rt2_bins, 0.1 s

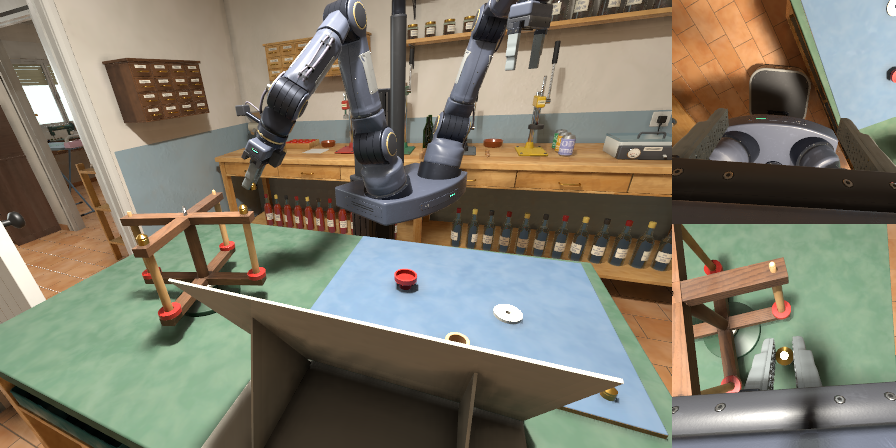R 43 -612 252, -45 -35 -82, -61 79 0, 17. L 378 -8 469, 0 0 -100, 0 -100 0, 110. Base. Camera 766 -880 459, -74 53 -42, 61 79 -7

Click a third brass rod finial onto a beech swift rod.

0 116 117 130 129 128 126 254 128 128 128 128 128 128 0 128 128 128
